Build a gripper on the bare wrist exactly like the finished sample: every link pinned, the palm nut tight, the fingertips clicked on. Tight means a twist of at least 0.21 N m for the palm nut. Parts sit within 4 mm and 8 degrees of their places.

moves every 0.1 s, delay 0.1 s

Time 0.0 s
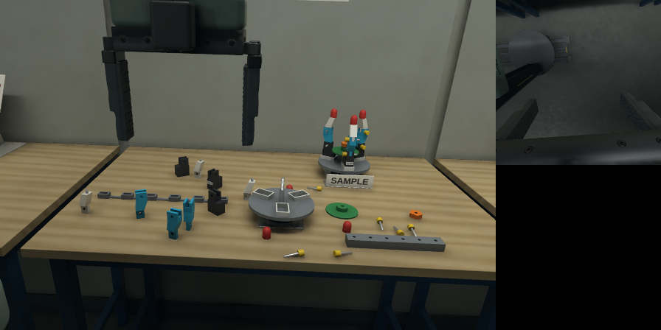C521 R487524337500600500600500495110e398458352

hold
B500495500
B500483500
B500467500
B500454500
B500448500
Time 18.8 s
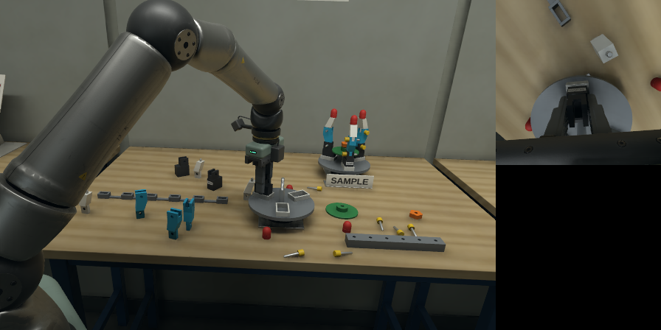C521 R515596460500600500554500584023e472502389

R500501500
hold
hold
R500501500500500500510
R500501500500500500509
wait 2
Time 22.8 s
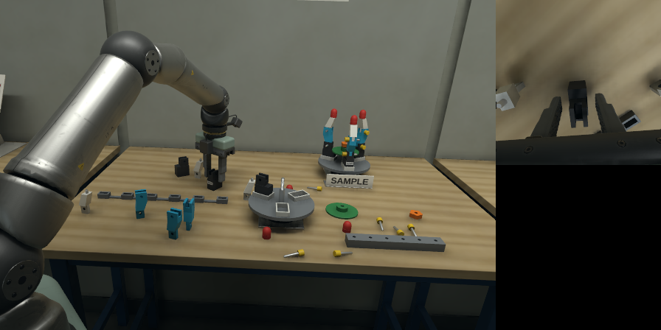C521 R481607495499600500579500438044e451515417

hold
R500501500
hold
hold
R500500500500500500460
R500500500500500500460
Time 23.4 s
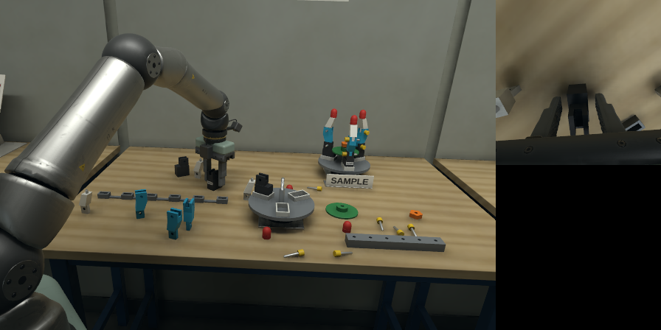C521 R481608495500600500579500438029e451515417

R500500500500500500470
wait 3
R500496499
R502490497
R510476489500497499500
R519464478500493499500
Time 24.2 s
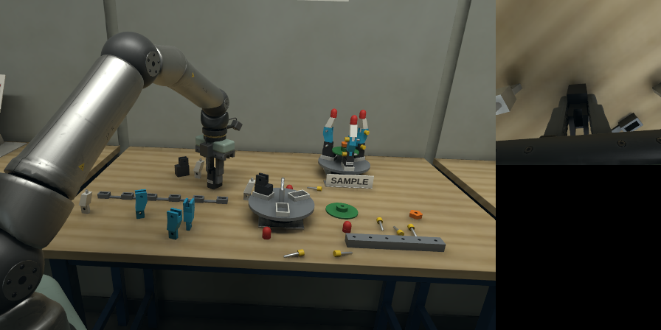C521 R482605494500600500579500439023e451512415

R529455465500488498500
R536453456500485497500
R539456451500484497500
R540465451500484497500
R540479452500484497500
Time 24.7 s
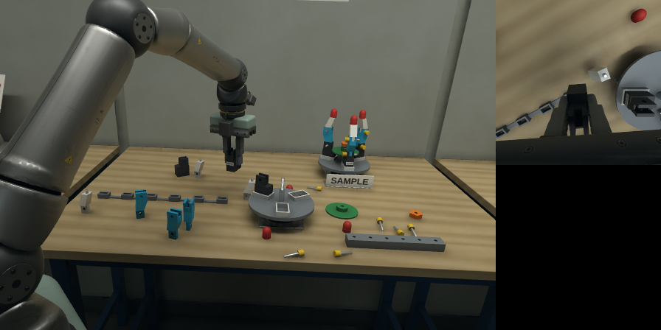C521 R499581472505600501592496461023e454495394

R540492451500484497500
R540506451500484497500
R539517454501485497500
R531526464501488497500
R522529474500491498500
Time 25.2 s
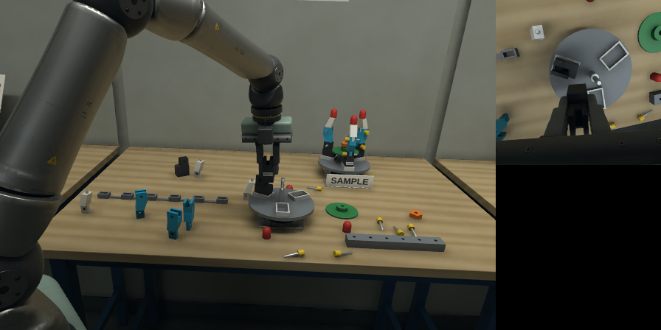C521 R521583446509599505599491489023e459491381

R512523486500495499500
R505513494
R500505499
hold
hold
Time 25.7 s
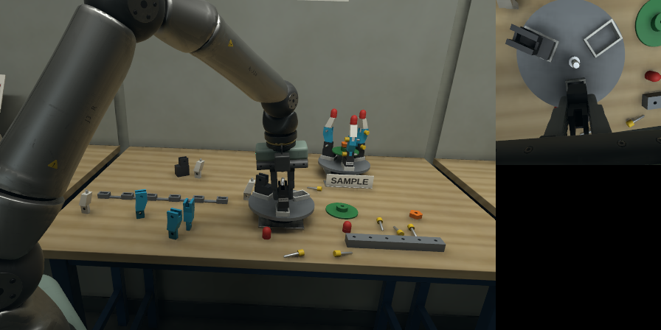C521 R525591440510599506599490495023e462492380

hold
R500501500
R500503500500499499500
R500504500
R499503500500500500500
R499502499
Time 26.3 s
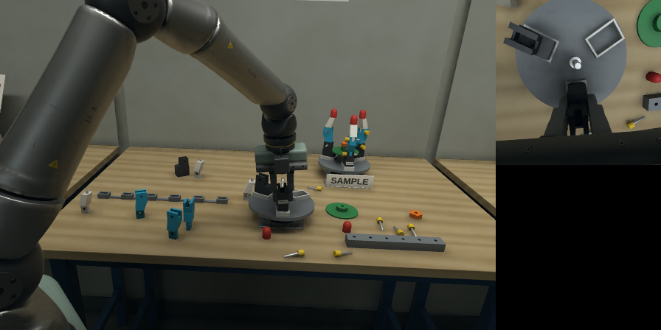C521 R525593440511599506599489496023e462492380

R498501499
R498500499
R499501499
R500502499499500501500
R500503500498500503500
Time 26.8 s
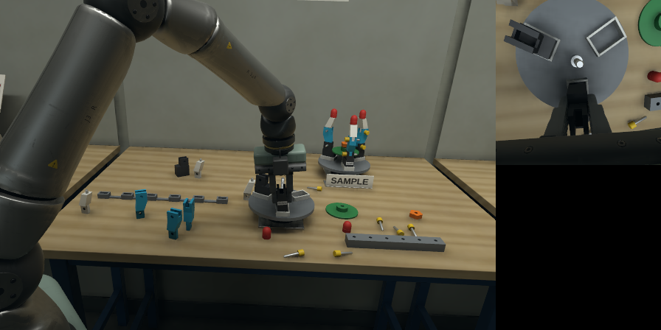C521 R524593440511599505599489496023e462492380

R500505500497500505500
R501506500497500506500
R501504500497500505500
R501503500497500504500
R501503500498500503500
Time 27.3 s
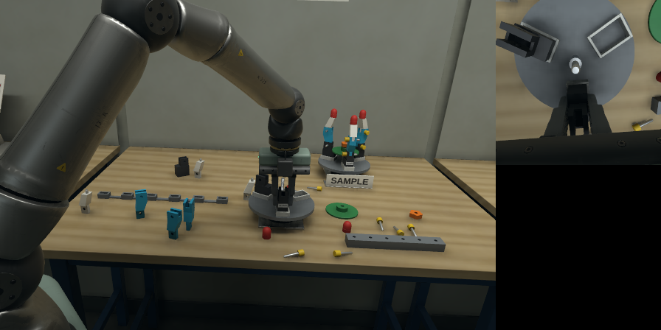C521 R525595440502600500600498496023e467496383

R501504500
hold
R500501500
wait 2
R500501500500500500510
R500501500500500500509
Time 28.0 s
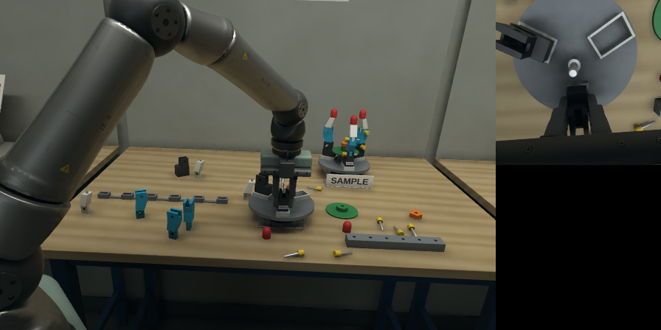C521 R525596440500600500600500496032e468497384

hold
hold
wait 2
R500496500
R500490500
R500479500
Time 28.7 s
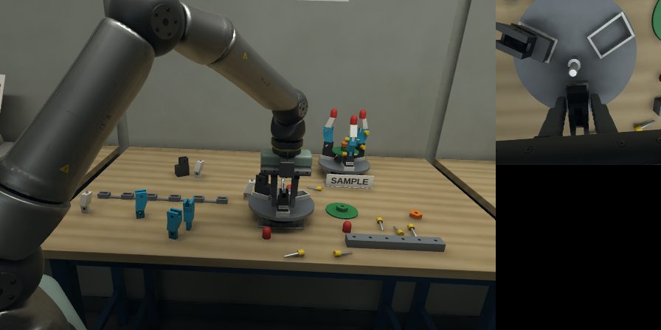C521 R525595440500600500600500496032e467496383

R499470501
R497470503500501500500
R493477507500503500512
R483488517500507501500
R473496529500510500500
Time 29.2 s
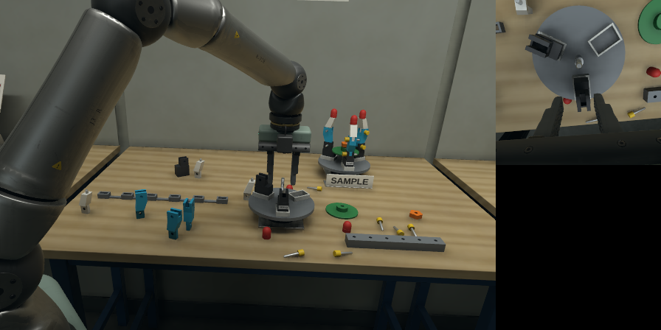C521 R521582444500600500600500490044e462493382

R464499538500514500500
R460500542500516500500
R459501543500517500500
R458502544500517500500
R457503544500516500500
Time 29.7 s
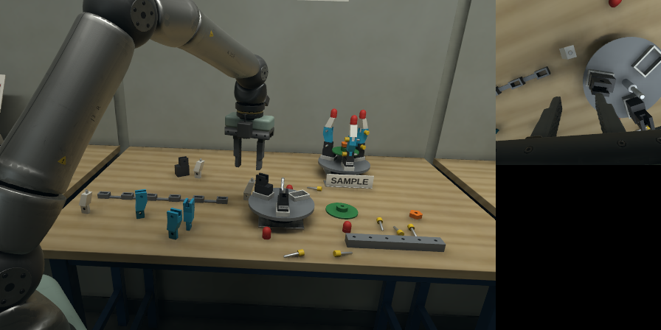C521 R500582467500600500592500461044e455496394

R457507543500516500500
R458510543501517500500
R458512544501517500500
R458513544500517501500
R458513544500517501500
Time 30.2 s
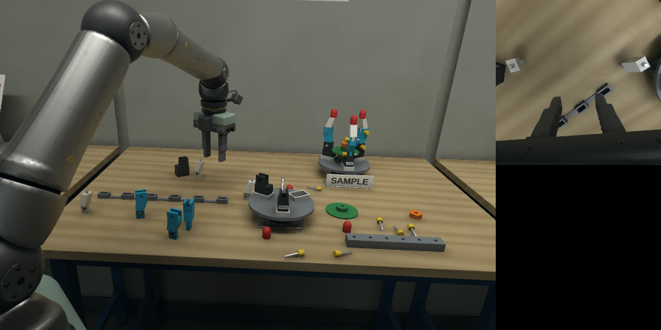C521 R477587492500600499575500434044e447505410

R459513544501517500500
R459513543501516500500
R461512539501515500500
R467510534500513500500
R478506523500509500500
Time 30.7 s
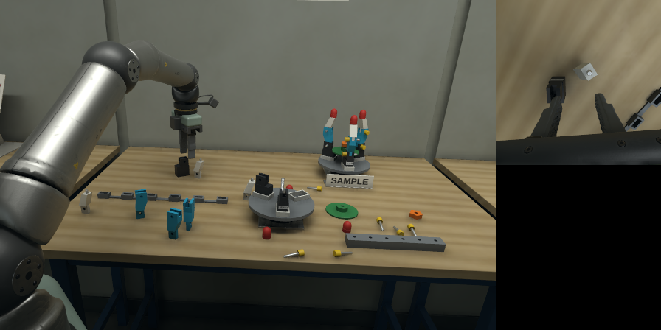C521 R456593514500600499553500415044e438523427

R489504512501504500500
R496501504501501500500
hold
hold
hold
R500502501
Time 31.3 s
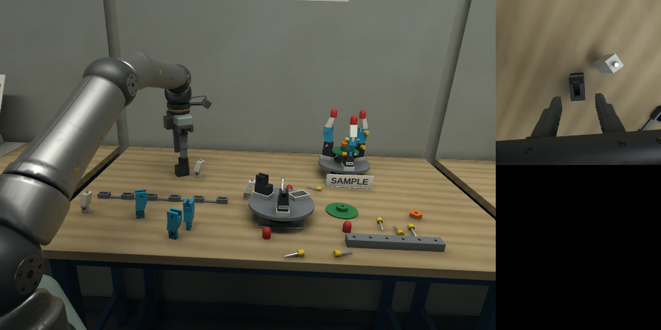C521 R453595518500600500549500413044e436526429

R501506501500501500500
R501514501
R501521501
R501525501
R500523500
